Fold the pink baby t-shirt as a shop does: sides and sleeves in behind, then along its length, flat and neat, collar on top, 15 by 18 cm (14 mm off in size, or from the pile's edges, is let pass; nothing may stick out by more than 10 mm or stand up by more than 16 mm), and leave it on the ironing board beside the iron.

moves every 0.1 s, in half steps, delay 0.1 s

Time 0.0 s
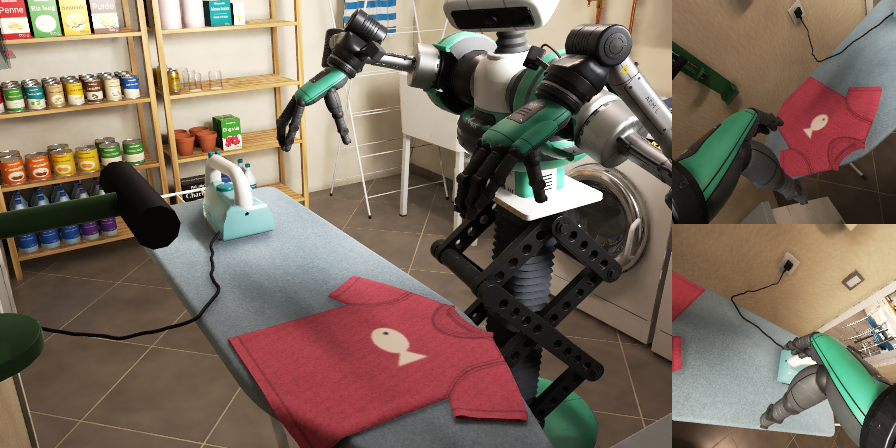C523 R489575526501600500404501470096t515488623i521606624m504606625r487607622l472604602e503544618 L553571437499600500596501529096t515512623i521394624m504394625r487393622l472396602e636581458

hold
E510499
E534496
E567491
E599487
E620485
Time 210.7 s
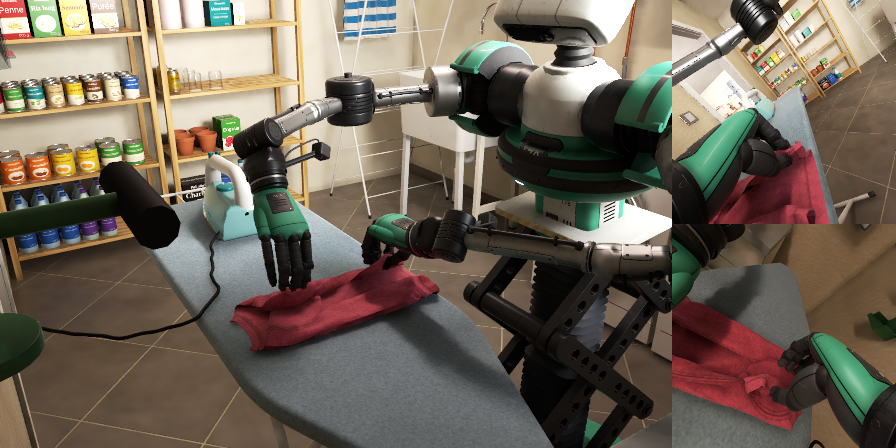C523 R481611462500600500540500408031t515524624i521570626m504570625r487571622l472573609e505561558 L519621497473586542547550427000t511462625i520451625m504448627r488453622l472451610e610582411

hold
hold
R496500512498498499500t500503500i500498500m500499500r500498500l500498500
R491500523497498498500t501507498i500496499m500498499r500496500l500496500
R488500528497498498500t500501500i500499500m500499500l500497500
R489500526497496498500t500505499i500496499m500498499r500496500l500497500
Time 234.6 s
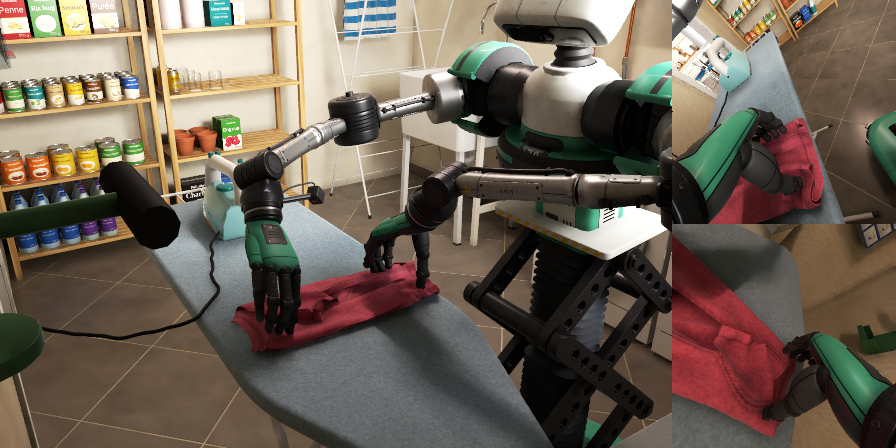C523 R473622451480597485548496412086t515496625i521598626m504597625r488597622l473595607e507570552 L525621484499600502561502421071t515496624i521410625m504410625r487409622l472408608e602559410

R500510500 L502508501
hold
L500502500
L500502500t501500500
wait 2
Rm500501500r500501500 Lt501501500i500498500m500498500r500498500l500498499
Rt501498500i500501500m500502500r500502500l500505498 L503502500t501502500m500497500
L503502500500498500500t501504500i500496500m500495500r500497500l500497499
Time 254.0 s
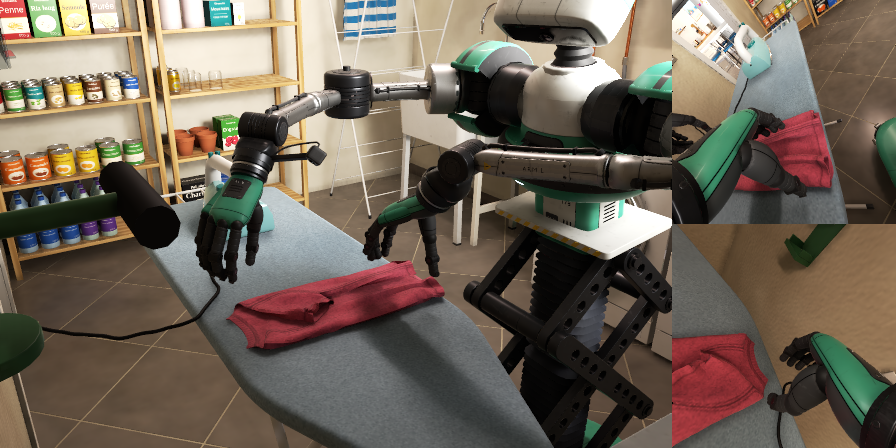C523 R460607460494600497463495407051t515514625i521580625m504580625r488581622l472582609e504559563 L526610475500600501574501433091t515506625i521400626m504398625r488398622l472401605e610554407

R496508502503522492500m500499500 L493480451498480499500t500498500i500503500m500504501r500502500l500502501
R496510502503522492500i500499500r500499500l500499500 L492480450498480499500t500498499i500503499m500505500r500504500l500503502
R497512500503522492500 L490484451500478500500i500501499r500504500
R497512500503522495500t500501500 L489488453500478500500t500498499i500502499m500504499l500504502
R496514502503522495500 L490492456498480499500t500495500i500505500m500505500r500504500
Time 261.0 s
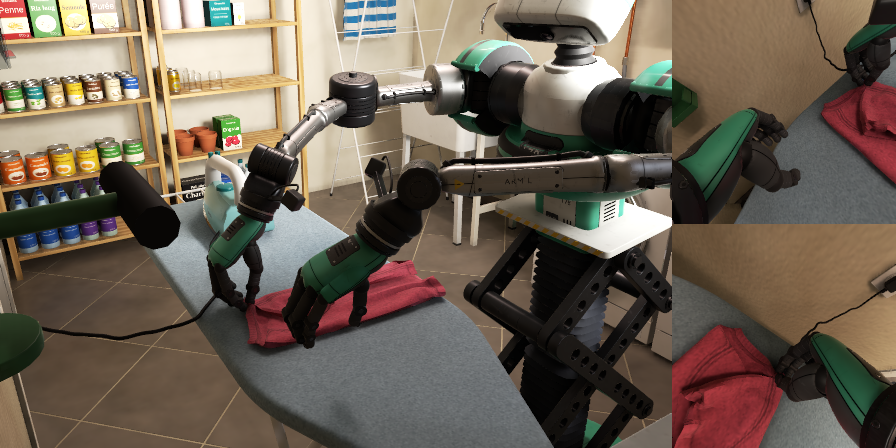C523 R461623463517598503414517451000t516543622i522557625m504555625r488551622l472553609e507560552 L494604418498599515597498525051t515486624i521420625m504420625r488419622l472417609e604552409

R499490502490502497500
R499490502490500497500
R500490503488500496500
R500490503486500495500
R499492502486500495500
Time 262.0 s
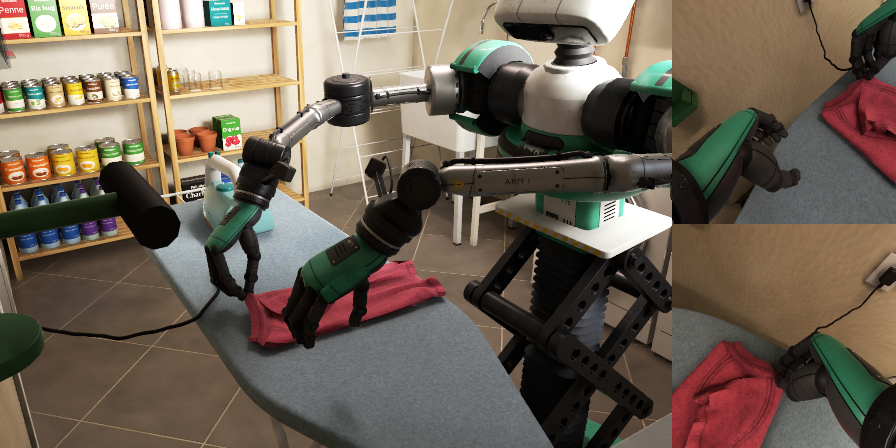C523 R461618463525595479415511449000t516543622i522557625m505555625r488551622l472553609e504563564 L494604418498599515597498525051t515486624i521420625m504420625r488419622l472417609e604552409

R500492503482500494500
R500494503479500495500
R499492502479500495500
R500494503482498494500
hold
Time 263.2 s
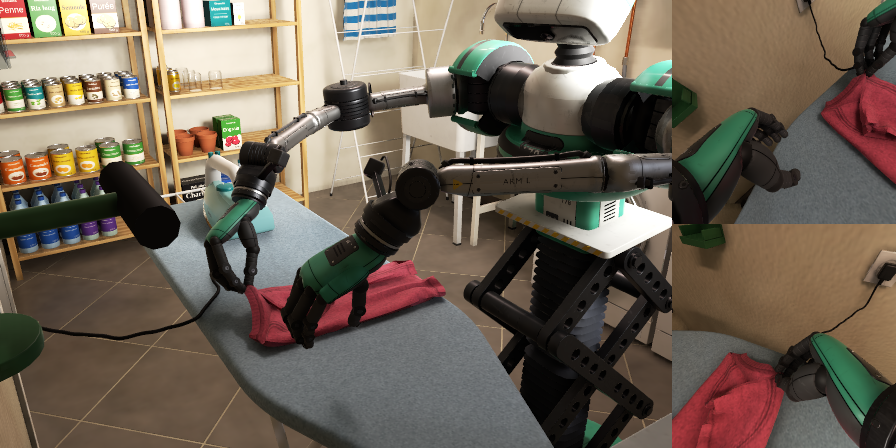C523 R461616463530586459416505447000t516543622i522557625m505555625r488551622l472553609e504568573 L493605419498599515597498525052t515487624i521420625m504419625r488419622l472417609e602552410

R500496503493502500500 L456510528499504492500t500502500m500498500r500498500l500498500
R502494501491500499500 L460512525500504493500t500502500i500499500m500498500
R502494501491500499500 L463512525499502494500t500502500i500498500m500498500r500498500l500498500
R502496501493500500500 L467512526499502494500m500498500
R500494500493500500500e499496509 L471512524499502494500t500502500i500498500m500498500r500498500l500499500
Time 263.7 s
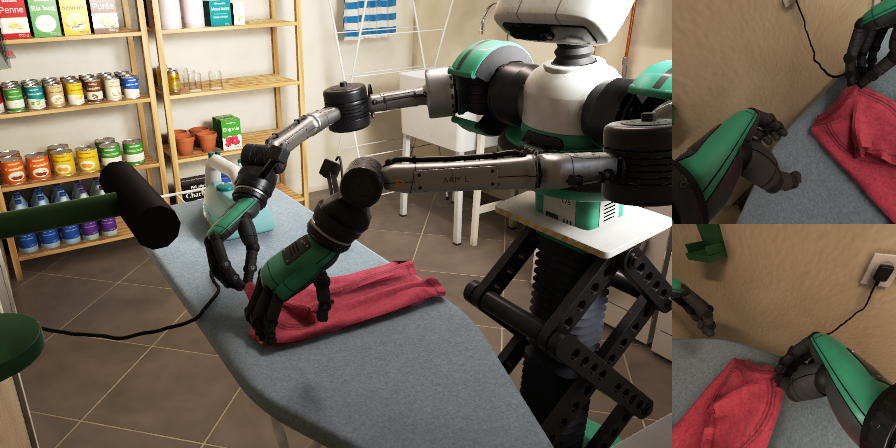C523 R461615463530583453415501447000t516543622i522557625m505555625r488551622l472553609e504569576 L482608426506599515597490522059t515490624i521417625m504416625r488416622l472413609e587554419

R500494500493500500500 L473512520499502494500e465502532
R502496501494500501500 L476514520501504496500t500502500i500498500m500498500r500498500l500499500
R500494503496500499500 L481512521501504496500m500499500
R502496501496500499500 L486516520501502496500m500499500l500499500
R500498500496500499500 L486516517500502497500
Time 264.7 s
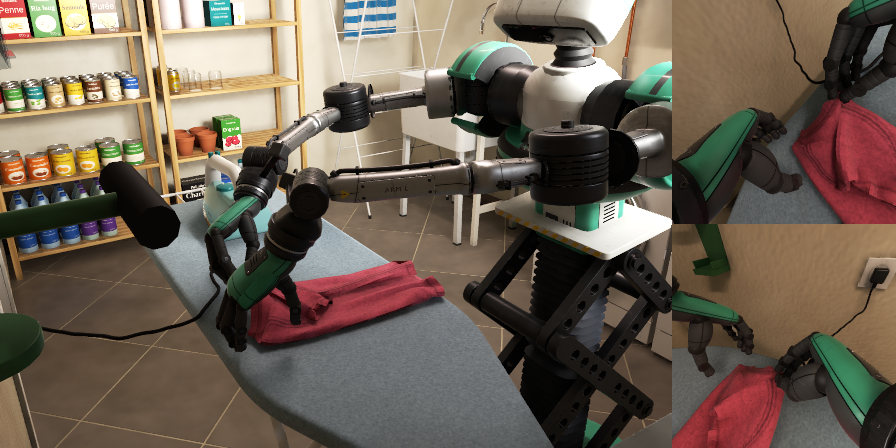C523 R461613463530579446415497447000t516543622i522557625m505555625r488551622l472553609e504569579 L471617436517597515597481516065t514493624i521413625m504413625r487412622l472411609e571559435

L499514504500500497500
L500514503
L503512502500500497500
L505510503
L507504505500500497500
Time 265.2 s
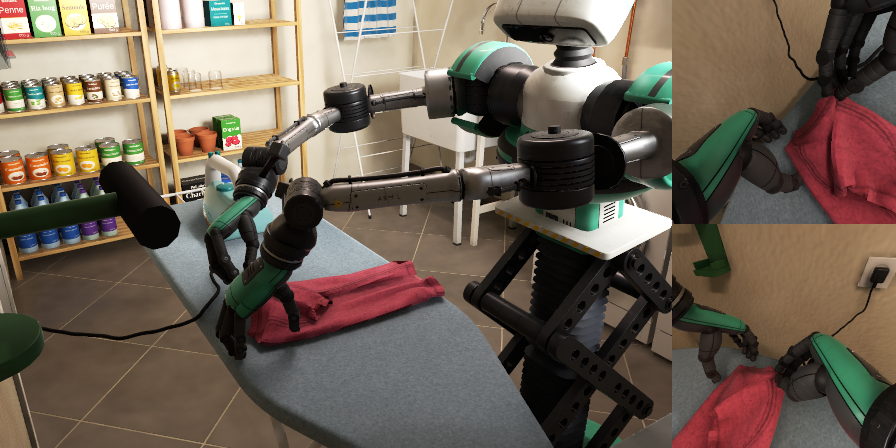C523 R461613463531578446415497447000t516543622i522557625m505555625r488551622l472553609e504570579 L471621438520597515596478516065t514493624i521413625m504413625r487412622l472411609e569562438

L511502505502500494500t501499500r500501500l501500500
L513502506503498492500t501500500i500501500m500501501l500499500
L515502506501498491500i501500500m500500501r500502500l500501500
L515502506500498493500t500495500i500503500m500501500r500501500
L515502506503498492500t500490500i500505500m500503500r500502500l500501500
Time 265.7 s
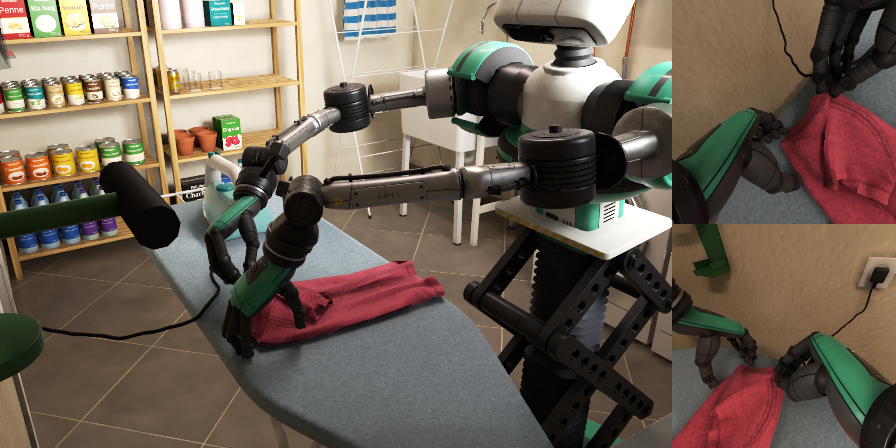C523 R461613463531578446415497447000t516543622i522557625m505555625r488551622l472553609e504570579 L473621439523596516595474517065t515493624i521413625m504413625r488413622l473412609e570561437

L515502506503498492500t500485499i500508500m500505500r500505500l500503499
L514502505502498494500i500507500m500505500r500507500l499504499
L510502503501498496500t500506500i500498500m500501501r500500499l499498499
L510500503501498496500t500510501i500497500m500500501r500499500l499497499
L510500503501498496500r500498500
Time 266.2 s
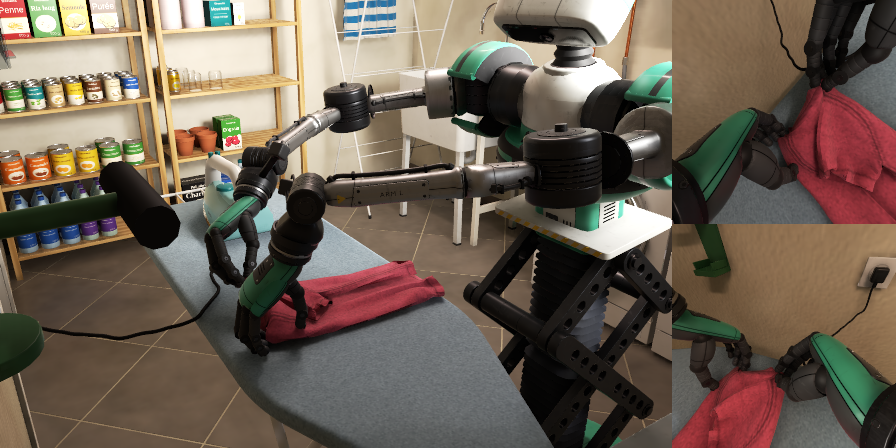C523 R461613463531578446415497447000t516543622i522557625m505555625r488551622l472553609e504570579 L477621441527595518593469518046t515480624i521421625m504418625r488419622l472418610e571560436

L509502501501498496500t500502500i500501500m500501500r500501500l500501500
L507502500501498496500i500501500
L507502500501496496500
L504500501
hold
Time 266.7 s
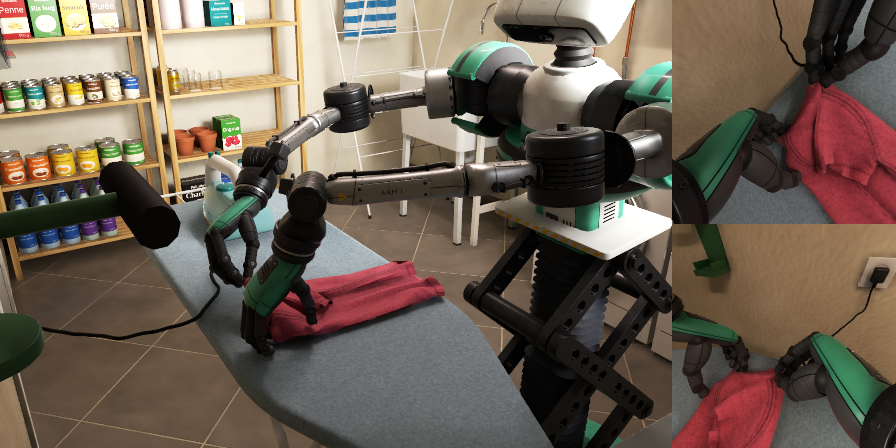C523 R461613463531578446415497447000t516543622i522557625m505555625r488551622l472553609e504570579 L479621441530594519592466520054t515488624i521419625m504419625r488418621l472416610e571560435

Lm499499501
hold
Ll500499500
R503498500 L497502498500500503500
R503496500500500503500 L493502495t500501500i500499500m500498501r500499500
R502494501 L493502493499500504500m500496501
R502494501 L492502494499500504500m500495501l501499500
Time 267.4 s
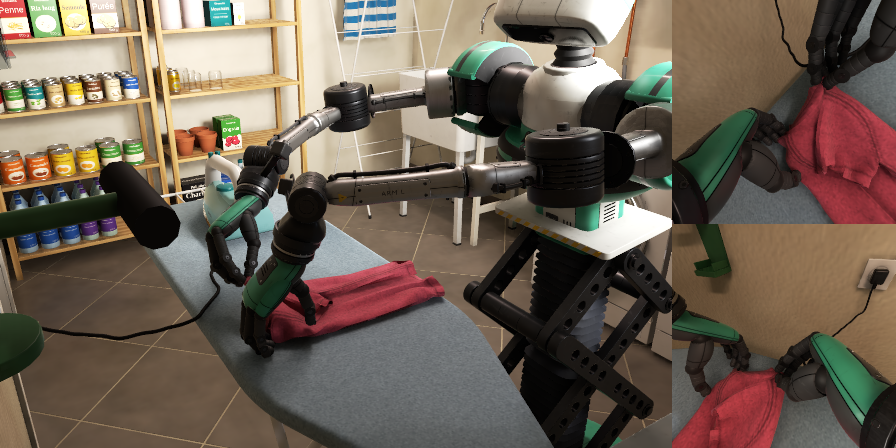C523 R462612463530579446415496447000t516543622i522557625m505555625r488551622l472553609e504569579 L478621441529594519592467521054t515488624i521418625m504420625r488418621l472415610e571560435

R502494501500498500500 L492502494499500504500i500499500m500494501r500499500
R503494500 L493502495499500504500t500501500i500499500m500493501r500498500e500496500
R503494500 L493502495499500504500i500499500r500499500
R503492500 L495502494499500504500t500502500i500498500m500492500r500498500l500499500
R503492502 L496504495499502504500m500492500r500499500
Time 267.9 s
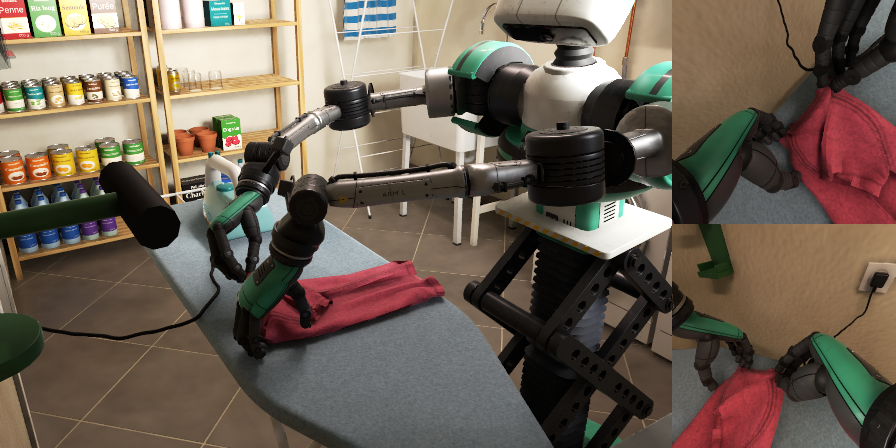C523 R462611463530579446416496447000t516543622i522557625m505555625r488551622l472553609e504569579 L476621439525595518594472521057t515489624i521417625m504418626r487416621l473414610e571560435

R503492502499498502500 L498502496499502504500t500502500i500498500m500492500r500498500l500498500
R504492501 L497502498m500492501
R504492501 L497502498500500503500t500502500i500498500m500492501r500498500l500498500
R504490501 L498502496500500503500t500502500
R504488501 L498502496500500503500t500503500i500498500m500492500r500498500l500499500
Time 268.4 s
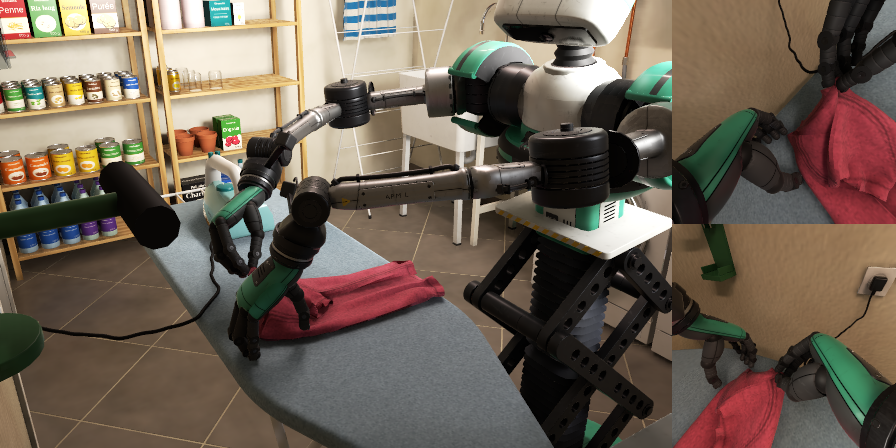C523 R463608463530579446416495446000t516543622i522557625m505555625r488551622l472553609e504568581 L475621438521596517595475520063t515492624i521414625m504413625r487413621l473411609e572560434

R507488500 L498502496500500503500
R506488502 L500504497499500502500t500503500i500498500m500492500r500497500l500497499
R506488502500498500500 L500502497499500502500i500498500r500498500
R508488503 L500502497t500503500i500497500m500492501r500497500l500497499
R508488503 L500502497500500503500
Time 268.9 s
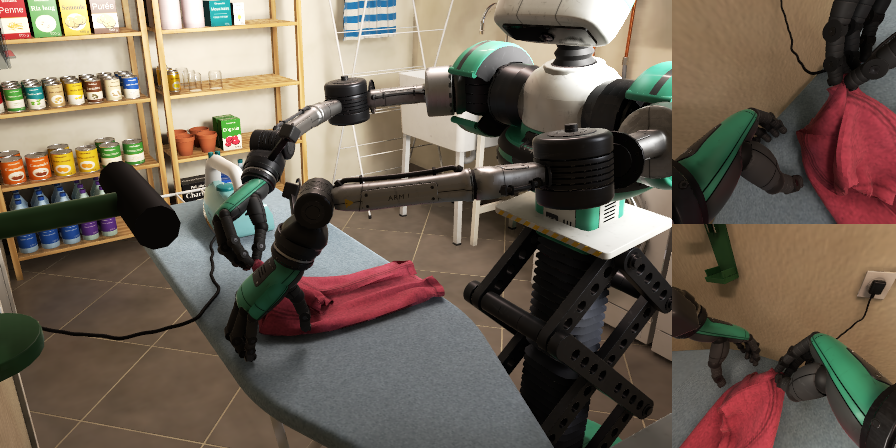C523 R465605464530579446416495445000t516543622i522557625m505555625r488551622l472553609e504567582 L475621437519597517595478520071t515495624i521411625m504408625r487410621l473409608e573560433

R506488502499500502500 L501502496
R504492501 Lm499496500
hold
Lm499498500
hold
Lm499499500
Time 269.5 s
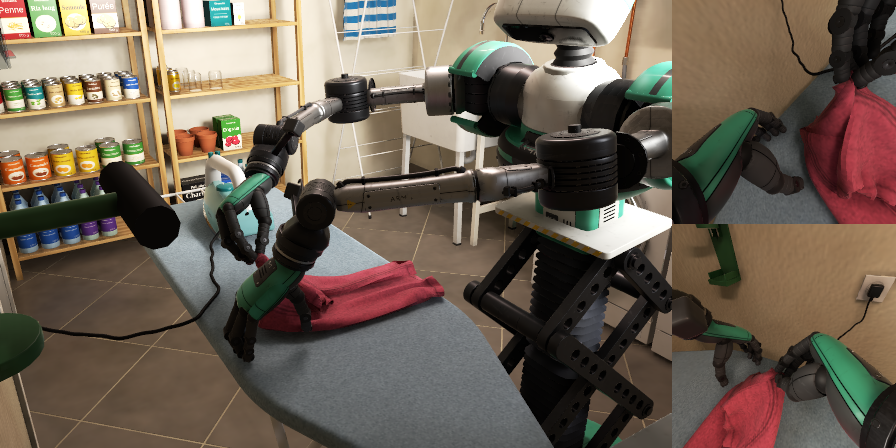C523 R466603464530579446417494445000t516543622i522557625m505555625r488551622l472553609e504566583 L474621437518597517596479520074t515497624i521410625m504406625r487409621l472407608e574560432

R500502497 L501502498500498500500t500499500i500501500m500503500r500501500l500501500
R498506496503500500500 L501498496499496502500t500496500i500502500m500501500
R496510495 L502494494496496502500t500490500i500505500m500503500r500502500l500501501
R496512495502500501500 L501492496498496503500t501483500i500509500m500504500
R497512498502500501500 L501490496498496503500t501487500m500505500r500502500l500502501
R497512498 L501492496498496503500t500507500i500497500m500503500
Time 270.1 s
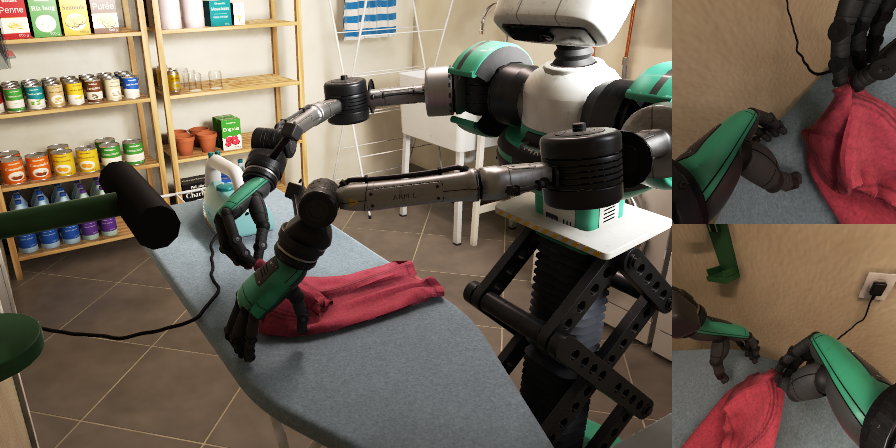C523 R466605463530580447417495445000t516543622i522557625m505555625r488551622l472553609e504567582 L474620436515598515595481523060t515487625i521415625m504409625r487410621l472409609e575559430

R495512497503502500500 L498492496498496503500t499511500i500495500m500502500r500502500
R495512497 L500494497499496502500i500496500l500501500
R496510495 L500494497499496502500t500502500i500501500m500502500r500502500l500499500
R497512498502500501500 Li500501500l500501500
R497510498503500500500 L500496500498498503500i499500500m499500500r500502500l500502500
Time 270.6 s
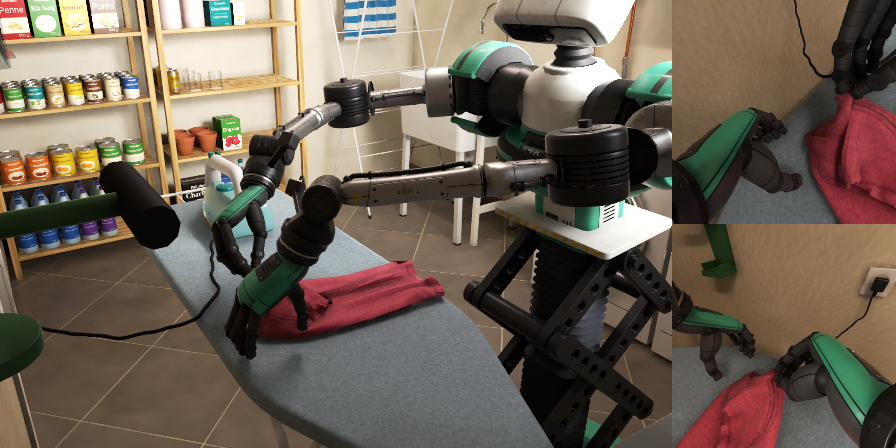C523 R464609462529580448416496446000t516543622i522557625m505555625r488551622l472553609e504568580 L474618435513598514595484527064t515493625i521414626m504413625r487413621l473411609e576558429

R497512498503502500500 L500496500498496503500t500494500i500503500m500501500
R497512498 L498496499t500498500i500502500m500502500r500502500l500502500
R496512499503500500500 L498498499499498502500t500497500i500502500
R496510499503500500500 L500498500499498502500t500501500m500501500
R497510498503500500500 L498496499499496502500t500499500i500502500r500501500l500501500
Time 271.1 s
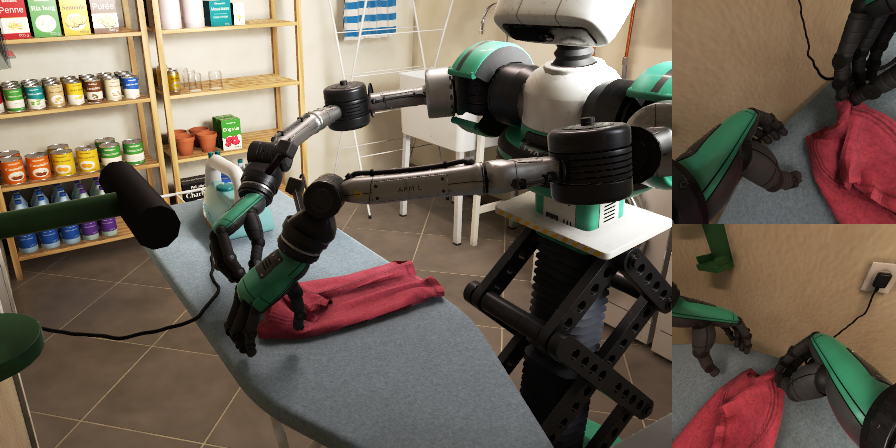C523 R463612462529581450416497446000t516543622i522557625m505555625r488551622l472553609e504569578 L474617435510599513595486529058t515489625i521416626m504416625r487415621l473414609e576557429

R497512498503502500500 L498496499499496502500t500493499i500504500m500502500r500502500
R496512499504502498500 L500498500499498502500t500501500i501500500m500500501l500501500
R496510499 L500498500499498502500t500496500i500503500m500503500r500502500l500501500
R496508499502500497500 L500498500499498502500t500502500i500500499l500501500
R497510500 L500498500499498502500i500501500m500501500r500502500l500502500
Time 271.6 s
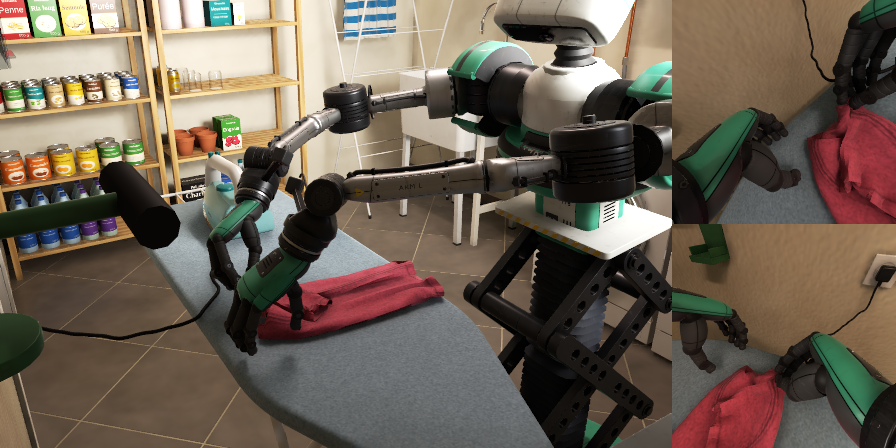C523 R462615461530582452415500447000t516543622i522557625m505555625r488551622l472553609e504569576 L473617434508599512594488532054t515487625i521419626m504417626r488418621l473416609e577556428

R497510500504500498500 L500498500499498502500t500501500m500501500r500501500l500501500
R497508500 Lm500501500
hold
hold
hold
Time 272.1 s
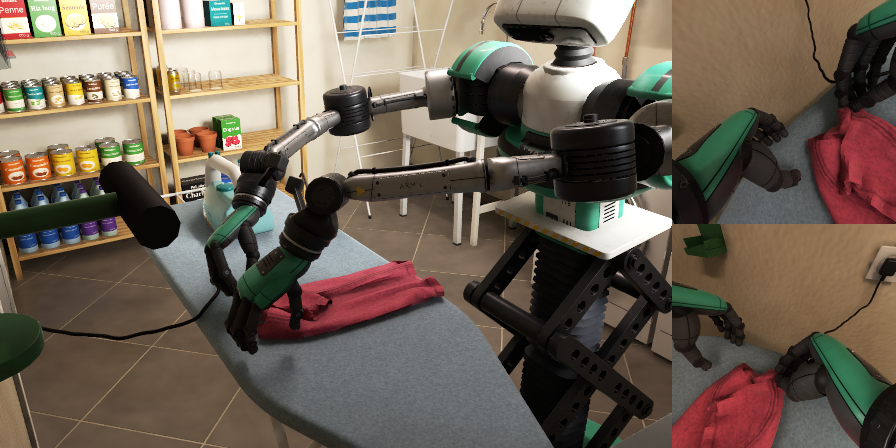C523 R461618462531583454415503447000t516543622i522557625m505555625r488551622l472553609e504570574 L473617434507599512594489533052t515487625i521419626m504419625r488419621l473417609e577556428

R500500500
R499498502496498502500 L498500506500504500500t500498500i500501500m500501500r500502500l500501500
R498496503489492505500 L492500514500512503500t500493499i500504499m500502499
R498496506485490507500 L488498521500520503500t500499500i500501500m500501500r500503500l500503500
R498496506485488507500 L487498522502520501500t500494499i500504500m500503500l500502500
R499494504485488507500 L487498522502520501500t500501500i500502500m500501500r500502500e490506515
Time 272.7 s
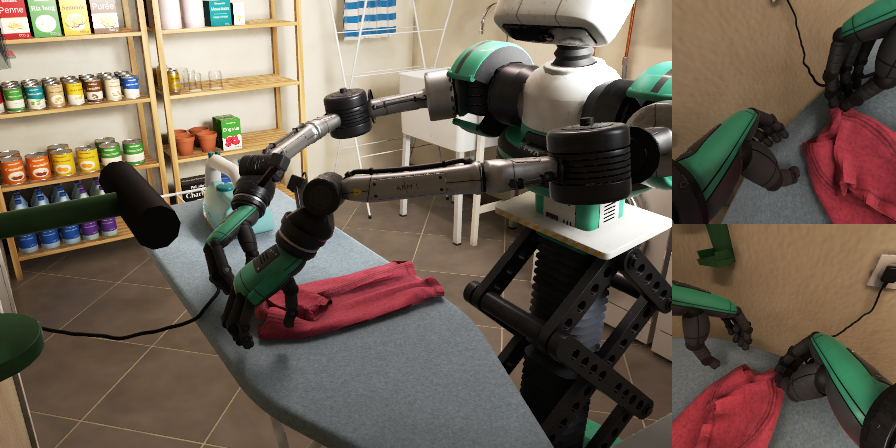C523 R461617462531580449418495442000t516543622i522557625m505555625r488551622l472553609e505572576 L471617437507599511597490524047t515483624i521422625m504421625r488421621l473419609e576557429

R498496503487490505500 L489498519500518503500t500497500l500501500e489502512
R500498503489494505500 L491498516500516503500t500493500i500504500m500502500r500502500l500502500
R500498503492496504500 L493500517502514501500t500500501i499500500m500500501
R500498503 L494500513502510501500t500497500i500503500m500502500l500502500
L496500509500506500500t500504500i500499500m500502500l500501500
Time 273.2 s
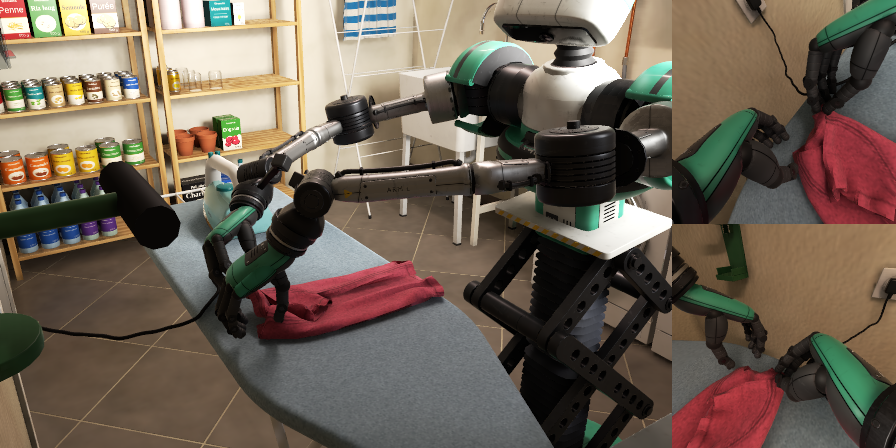C523 R461616463531577444423486438000t516543622i522557625m505555625r488551622l472553609e506576579 L469617442508599511599491509040t515479625i521426625m504423625r488424621l473421609e573559432

L495498507500504500500t500502500r500501500l500501500
L497500505500504500500
L500504503m500501500
L500506503499500502500
L500508503499500502500
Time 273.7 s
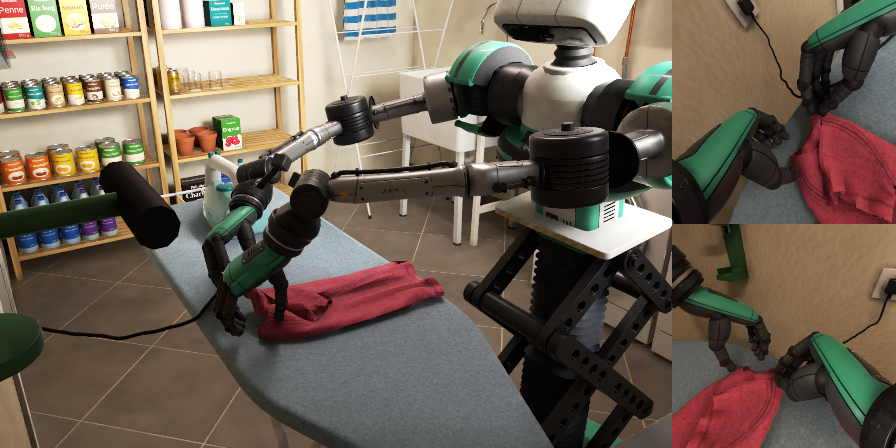C523 R461616463531577444423486438000t516543622i522557625m505555625r488551622l472553609e506577579 L468617444508599511599491505041t515481625i521425625m504425625r488425621l472423609e572560434

L500512503499502502500
L500514503i500501500l500501500
L500514503
L502514501499500502500
L502516501
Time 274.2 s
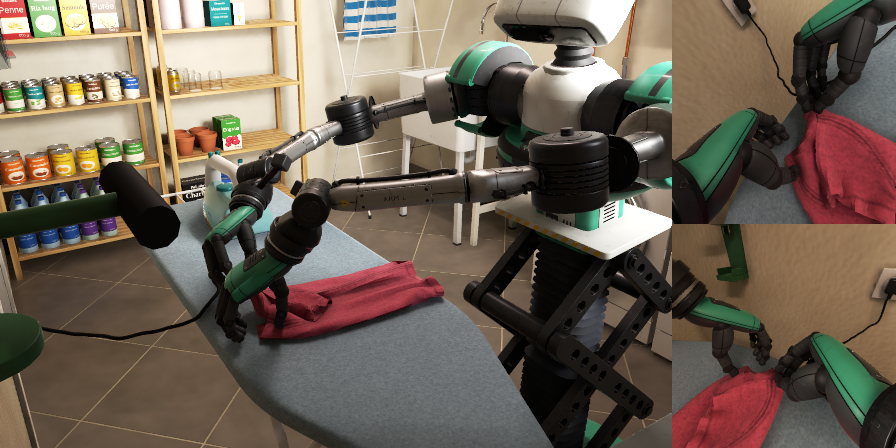C523 R461616463532577444423486438000t516543622i522557625m505555625r488551622l472553609e506577579 L468621444507599510600492505040t515481625i521426625m504425625r488425621l472423609e572561434

L500512500
L500506500
hold
hold
L502502501497498500500t500498499r500505500l500504500
L504504501497494500500t500492499i500503500m500502500r500506500l500505500
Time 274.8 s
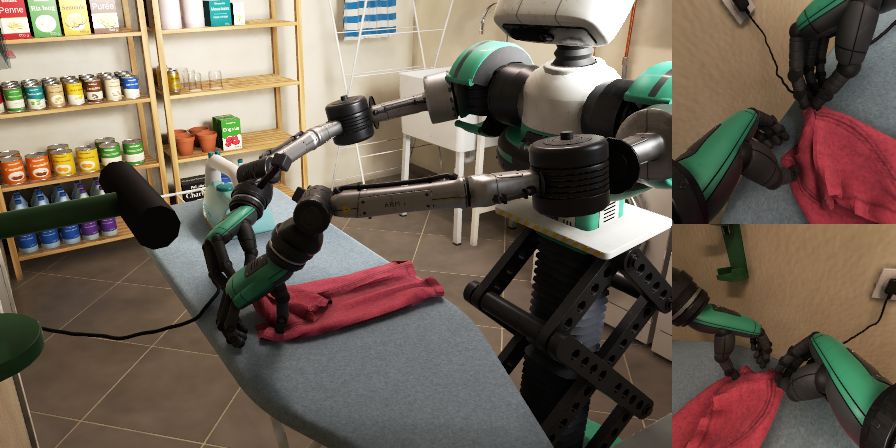C523 R461616463531577444423486438000t516543622i522557625m505555625r488551622l472553609e506577579 L468623444506599509600493505040t515481625i521426625m504426625r488425621l472423609e572562434

L506504499498492499500t501486497i500506499m500503499
L507504497500490497500t502481496i500509498m500505499l500502500
L507502497500490497500t501487497i500507499m500505500r500502500l500503500
L506500499500490497500t501490498i500506499m500505500r500503500l500503500
L506500499500490497500t500496500m500504500r500504500l500504500
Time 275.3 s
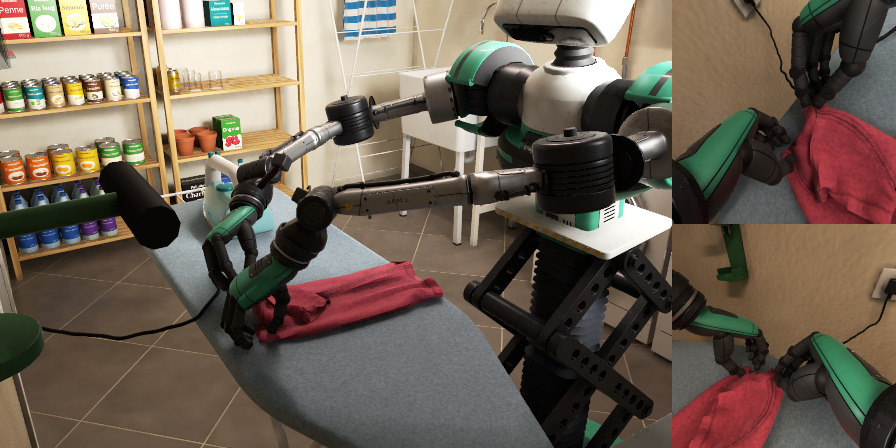C523 R461616463532577444423486438000t516543622i522557625m505555625r488551622l472553609e506577579 L469623444507599508599493512016t516464621i521435624m504430624r488431621l472429609e573561432

L506502499500490497500t500494498i500505499m500504499r500504500l500504500
L506500499500490497500t500496499m500504500r500504500l500504500
L503500500500490497500t500494498i500505499m500504500r500503500l500503500
L503500500500492497500t500495499r500503500l500503500
L504502501501494496500t500495499i500504500m500503500r500503500
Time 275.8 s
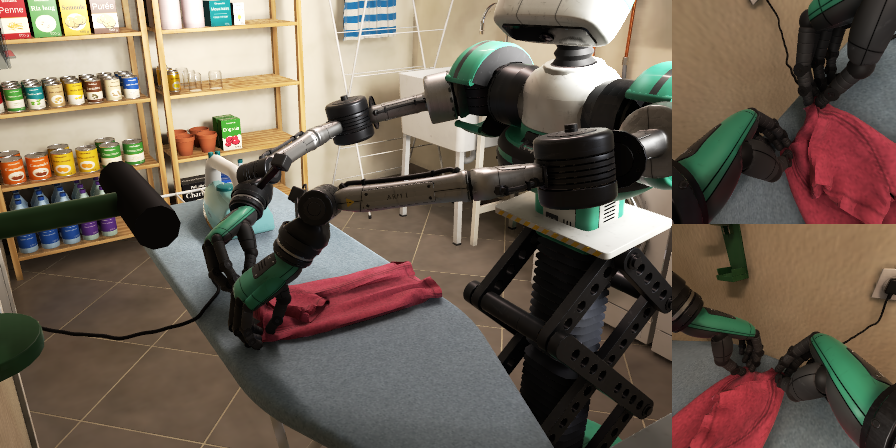C523 R461616463531577444423486438000t516543622i522557625m505555625r488551622l472553609e506577579 L470623444508599509597490521004t516457620i521441623m504437624r488437621l472435609e573560432

L504502501501496496500t500495499m500503500l500503500
L504502501499498494500t500494498i499505499r500502500
L504502501499500494500i499506499m500503500r500503500l500503500
L506502502501500496500t501493497m500503499
L506502502502500494500i500507498m500503499r500502500l501502500
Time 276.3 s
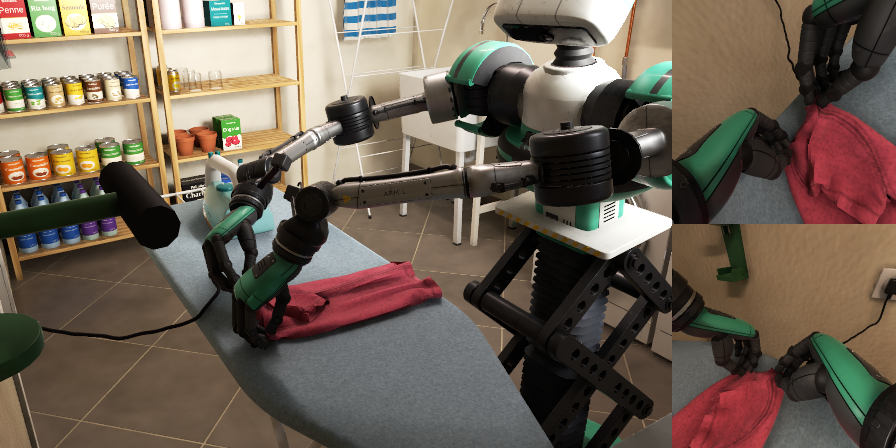C523 R461616463531577444423486438000t516543622i522557625m505555625r488551622l472553609e506577579 L471623444512599509596487524000t516456620i521442624m504440624r488441622l472439609e572559434

L506504502500500493500t501492497m500503499r500502500l501502500
L504504501500500493500
L504502501501500491500l500501500
Lt501492497i499508498m500502500
L503504502500502497500r500501500l500501500
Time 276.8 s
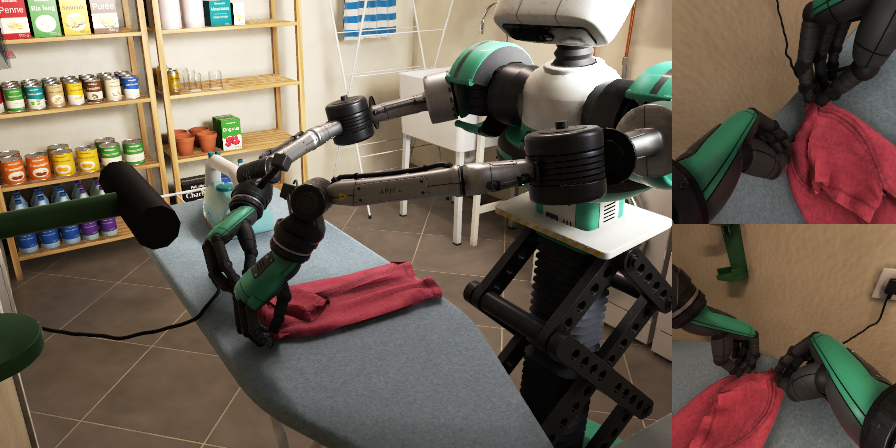C523 R461616463531577444423486438000t516543622i522557625m505555625r488551622l472553609e506577579 L472623444517598510595481525000t516455621i521442624m504442623r488444622l473442609e571560436

Lt501491497m500502500
L503502500i500509497m500502499r500501500l500501500
Lt501490496m500503499r500501500l500501500
Lr500501500l500501500
Lr500501500l500501500
Lt501490496
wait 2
R500498497505498496500 L503498500502500501500i499510497r500501500
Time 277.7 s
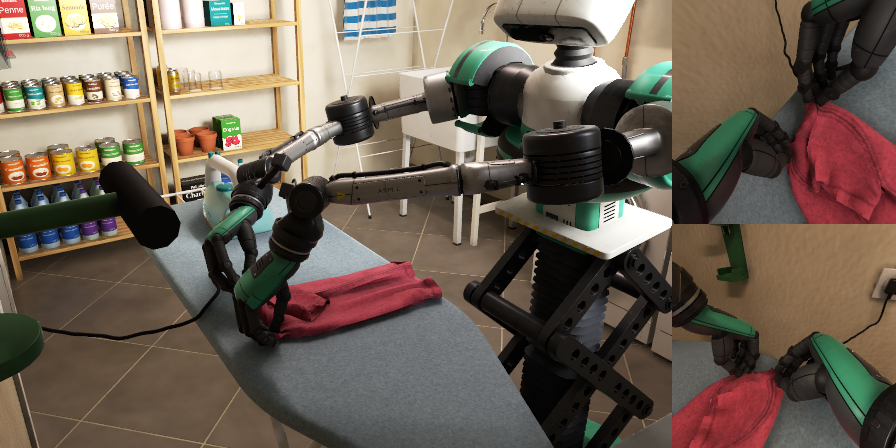C523 R461616463531577444423486438000t516543622i522557625m505555625r488551622l472553609e506577579 L472623444518598510595480524000t516455621i521442625m504445623r488446622l473444609e571560436

R498496496513496492500 L503494500503498502500
R497496493514496490500e494480471 L501490498503498502500l500501500
R499496494514496490500 L501488498503500502500t501489496m500502500
R500496497515496493500 L502488497505500503500
R500496497513496495500 L502490497505498503500i500511496
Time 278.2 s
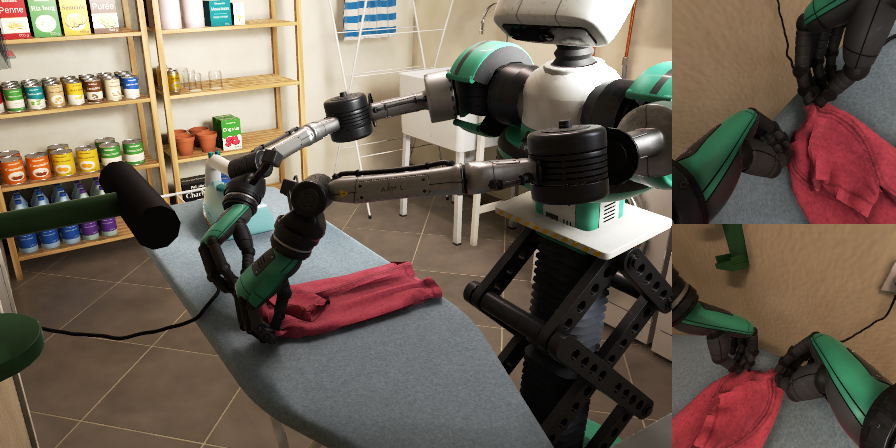C523 R461616462538579452424497435000t516543622i522557625m505555625r488551622l472553609e505574574 L473621444517598512595481524000t516455622i520442625m504445623r488447621l472445609e572559434

R500496497511496498500 L502490497505498503500t501488495m500502499r500501500l500501500
R500498497512496501500 L501490498507498505500
R498498499510498503500 L502492494507498505500
R502498497509498504500 L503492492507500505500m500502499
R501500498508498506500 L503492492507500505500
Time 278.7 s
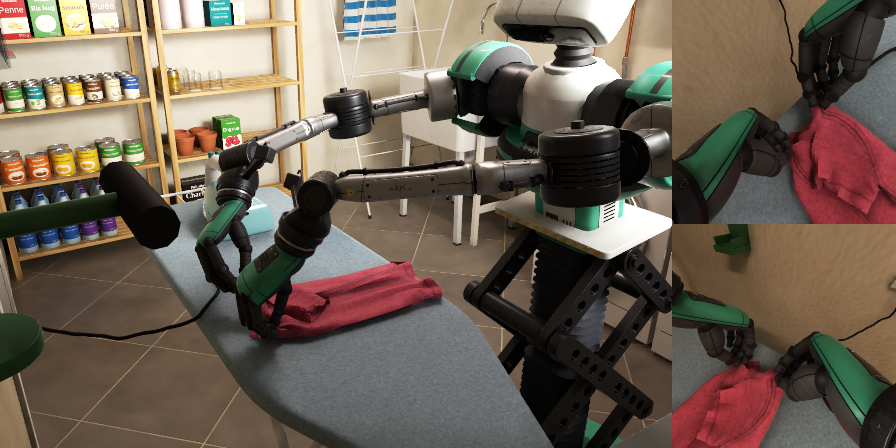C523 R460615462541583463427505432000t516543622i522557625m505555624r488551622l472553609e504571568 L473619443512598517595483525000t516455622i521442625m504446624r488448621l472446609e574559431

R501498498508498506500 L503492492507498505500
R502498497508498506500 L503492492507498505500
R504498498508500506500 L504492491507500505500
R503498500510500507500 L505492489508500503500
R501498498510498507500 L504492491508498503500
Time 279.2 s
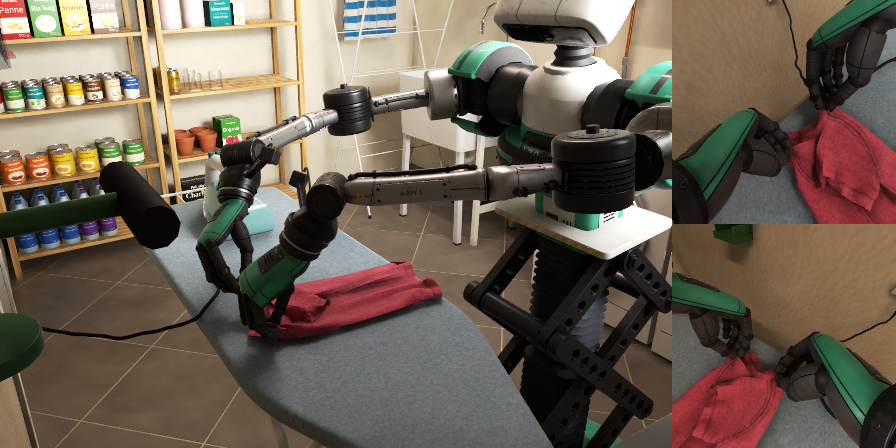C523 R461615461537588470427507432000t516543622i522557625m505555624r488551622l472553609e504568566 L473617441508597523596486525000t516455622i521442625m504446624r488448621l472446609e578559427

R502500497510498507500 L505492489508498506500
R502498497510500507500 L506494487508500506500
R502496497510502507500 L505494486508500506500
R501498498508502506500 L505494489509498504500
R503500500505500503500 L505496493
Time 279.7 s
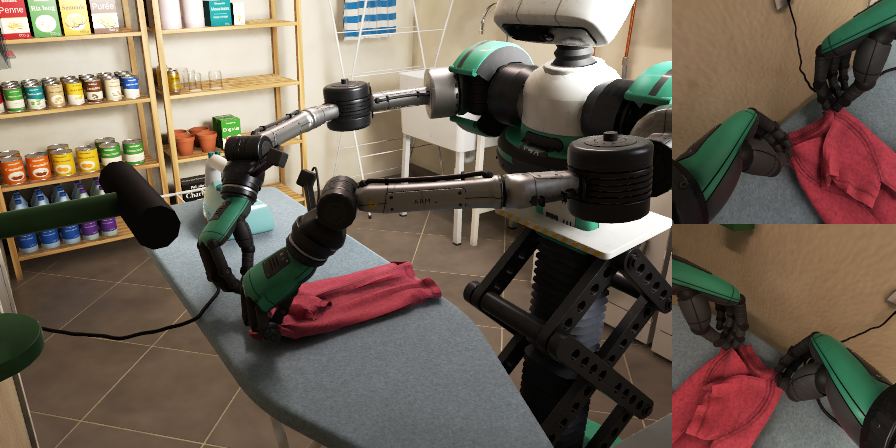C523 R461615461531592478427508432000t516543622i522557625m505555624r488551622l472553609e504565564 L474615438504595530596489524000t516455622i521442625m504446624r488448621l472446609e581561424

L502498497
hold
hold
hold
R495498497499498502500 L494496498500500503500
R489496495498498503500 L490494497501500506500
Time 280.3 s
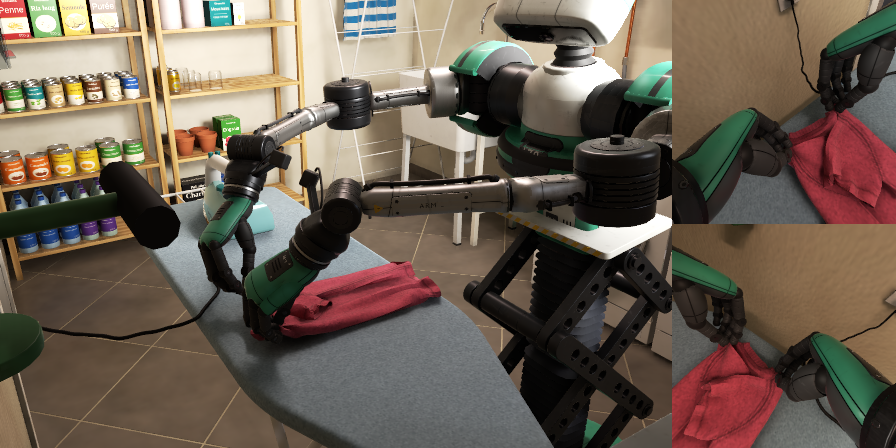C523 R461615461530593480427509432000t516543622i522557625m505555624r488551622l472553609e504564563 L475615437503594533596489525000t516455622i521442625m504446624r488448621l472446609e582561423

R489496492498498503500 L487494498501500506500
R489496492 L486494495501500506500
R489496492499498502500 L488496496501500506500
R489496495 L489496495501500506500
R489496495499498502500 L489496495
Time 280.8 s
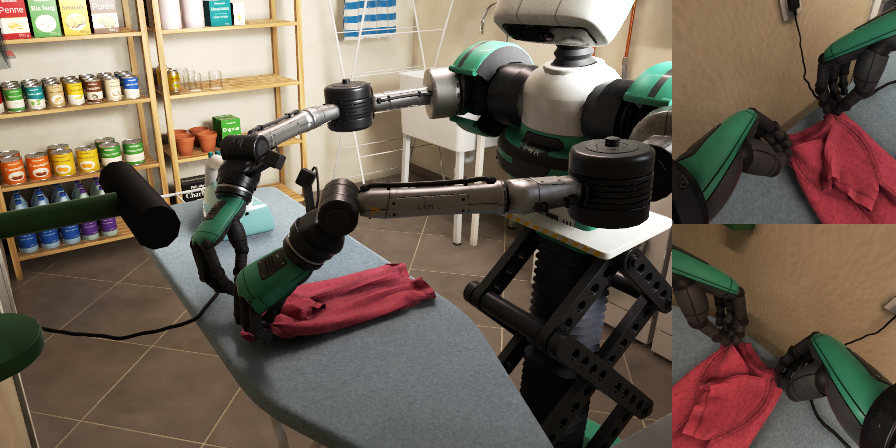C523 R458614459528594479428506431000t516543622i522557625m505555624r488551622l472553609e505565560 L471613436498594534597493525000t516455622i521442625m504446624r488448621l472446609e581562424

R489496495 L489496495500500503500
R489496495499500502500 L489496495500500503500
R490496493 L490496493500500503500
R489498495499500502500 L490496493
R489498495 L489498495502500501500
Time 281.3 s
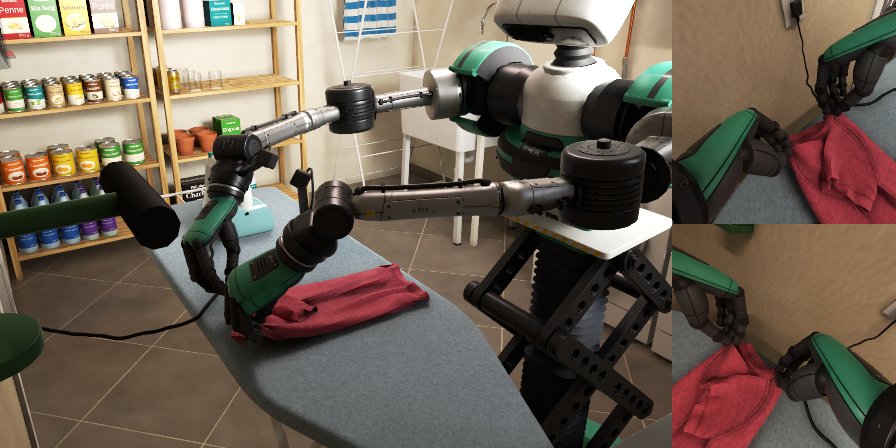C523 R455614457527594479429505430000t516543622i522557625m505555624r488551622l472553609e506565556 L468612435496594534597495525000t516455622i521442625m504446624r488448621l472446609e579563426

R489498495499500502500 L489498495
R489498495497500500500 L490498493
R491498496 L491498496500500503500
R493496495 L492498497
R495496497 L495496497
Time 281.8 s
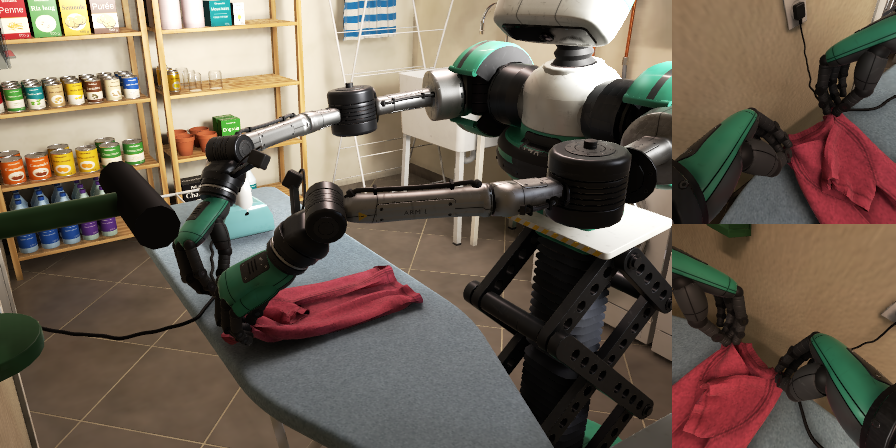C523 R452613456527594477429504430000t516543622i522557625m505555624r488551622l472553609e507566552 L465612433495593535597496524000t516455622i521442625m504446624r488448621l472446609e576564429

R497496498497500500500
R500494500 L500494500
R503492502 L502492501499500502500
R505488503499500502500 L505490503500500503500
R507488505 L509488504500500503500
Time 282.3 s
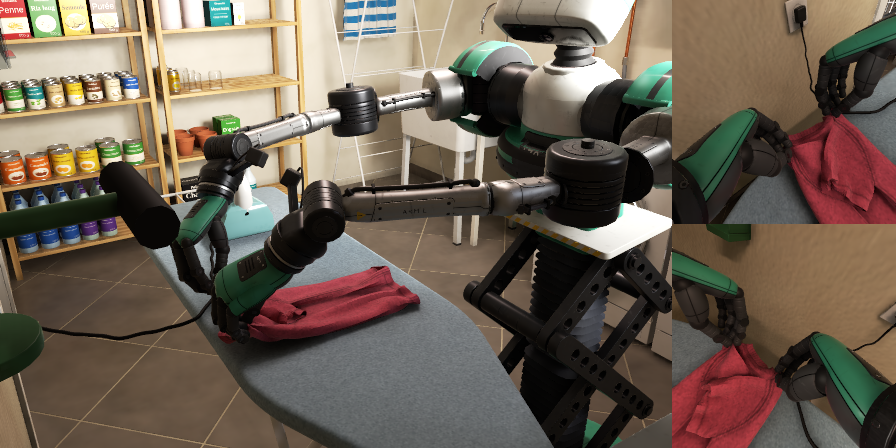C523 R452612455527593476429503430000t516543622i522557625m505555624r488551622l472553609e507565552 L465611433494593535597497525000t516455622i521442625m504446624r488448621l472446609e576563429

R508486506499500502500e494488523 L509484504e516484484
R511484505499500502500 L511482505499500502500
R511482508499500502500 L511482505499500502500
R514480508 L513482506500500503500
R514482508499500502500 L514482508
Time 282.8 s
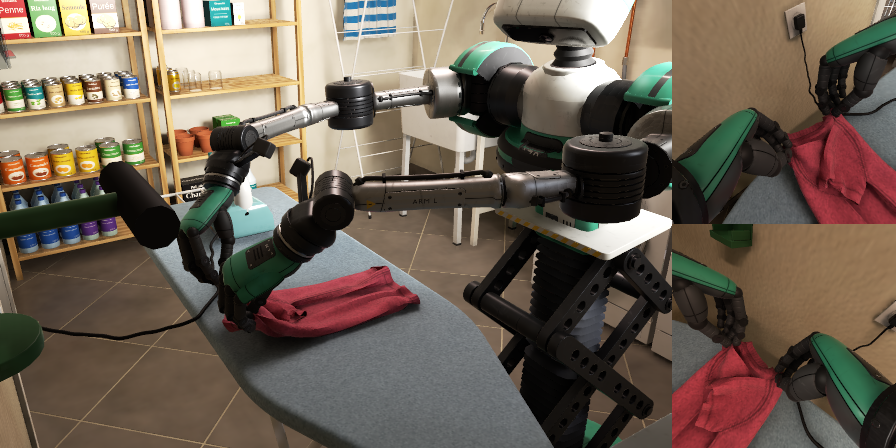C523 R454608457525594475429501430000t516543622i522557625m505555624r488551622l472553609e505563557 L467607434492594535597499525000t516455622i521442625m504446624r488448621l472446609e580560425

R514484508 L514484508
R514484508 L514484508
R514484508 L514484508
R519484508 L516482509
R519484511 L519484511
